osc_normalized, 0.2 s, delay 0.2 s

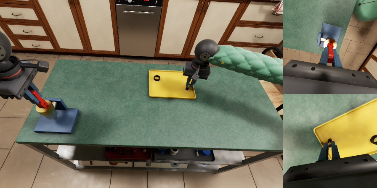R 767 -121 49, 0 0 -100, 26 97 0, 11. L 597 501 193, 0 0 -100, -100 8 0, 13. Camera 301 181 619, 58 -7 -81, -5 -100 5

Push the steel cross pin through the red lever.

[0.000, 0.004, 0.054, 0.000, 0.000, 0.000, 1.00, 0.000, 0.000, 0.000, 0.000, 0.000, 0.000, 1.00]
